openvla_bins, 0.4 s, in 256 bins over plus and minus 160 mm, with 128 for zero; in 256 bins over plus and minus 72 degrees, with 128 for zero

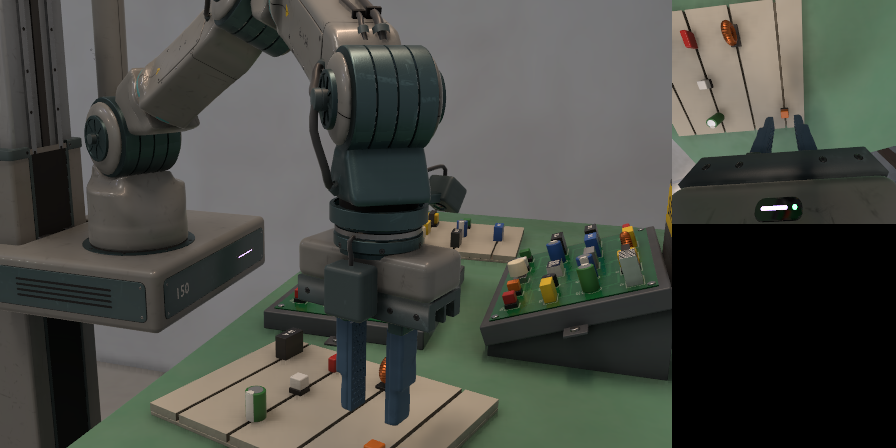R 29 131 562, -1 97 24, 81 15 -56, 28. Camera 327, 1 -97 -24

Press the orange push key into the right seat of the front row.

128 132 129 128 128 128 65
